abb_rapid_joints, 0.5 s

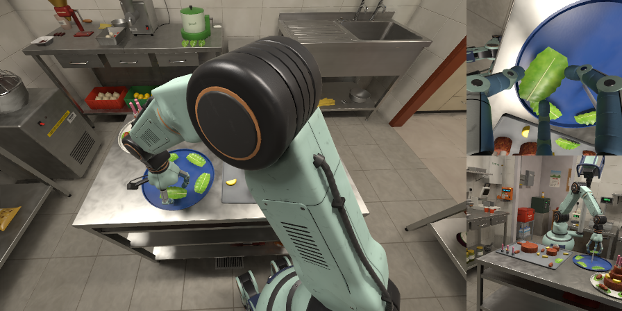R joints -35 26 101 -7 46 57, 397 282 925, 0 -1 -100, 95 -31 0, 60, tips 0 -38 146, 34 19 146, -33 19 146. Torso joints 255. Base. Head -20 52. Camera 45 185 1497, 59 -21 -78, -34 -94 0
MoveAbsJ [-34.7,26.2,100.6,-7.5,46.3,57.5], vmax, fine, tool0;
g_MoveTo 60.2;
Set_thumb [0.0,-37.8,146.5];
Set_index [33.6,19.3,146.2];
Set_middle [-32.9,18.6,146.2];
Set_torso [255.0];
Set_base [0.0,0.0,0.0];
Set_head [-19.6,51.5];

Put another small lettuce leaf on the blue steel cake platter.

MoveAbsJ [-35.2,28.5,100.6,-7.5,44.0,57.4], vmax, fine, tool0;
g_MoveTo 45.2;
Set_thumb [0.0,-33.2,145.4];
Set_index [30.3,15.9,145.2];
Set_middle [-29.6,15.3,145.2];
Set_base [0.0,0.2,0.0];
